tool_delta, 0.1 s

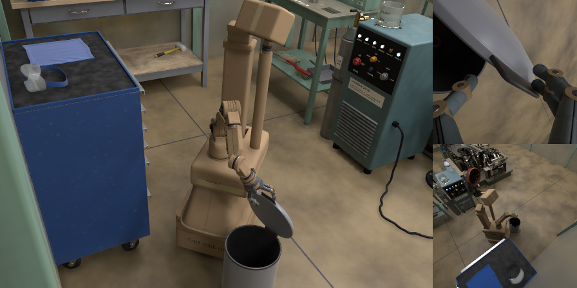R 249 1126 1212, 57 82 -1, 82 -57 -1, 60, tips 0 -38 122, 10 37 123, -10 37 123. Camera 1711, 3 58 82, 100 -5 0

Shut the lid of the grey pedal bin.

R475472495496496505499t500500500i500501500m500500500
